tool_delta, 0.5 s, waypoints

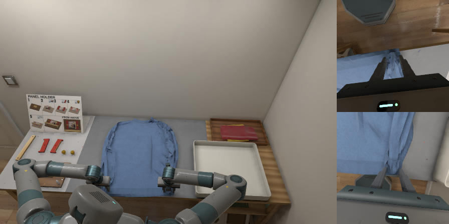R 24 1316 630, 1 99 13, 100 0 -6, 46. L -382 1315 636, 1 99 14, -100 0 5, 46. Base. Camera 1349, 1 70 71, 100 -2 0

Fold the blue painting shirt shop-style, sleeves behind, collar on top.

R530510466500485499500 L474513468500516500500 B500500500
